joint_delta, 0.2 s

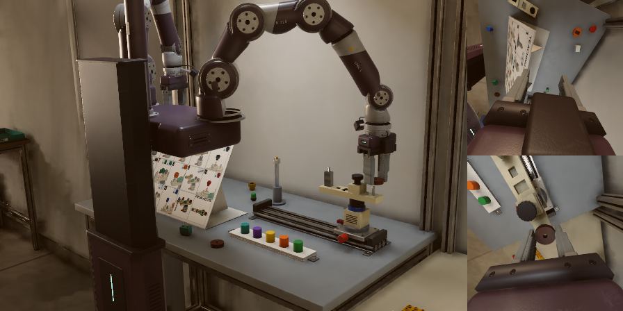R joints 48 29 43 75 0 32 56, 335 -497 200, 0 0 -100, 97 -25 0, 39. L joints 26 1 27 123 0 29 71, 302 307 322, 0 0 -100, 99 14 0, 62. Torso joints 911. Base. Camera -906 -1214 623, 68 69 -24, 71 -71 -3

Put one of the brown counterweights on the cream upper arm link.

R499498500502500501500490 B500500500
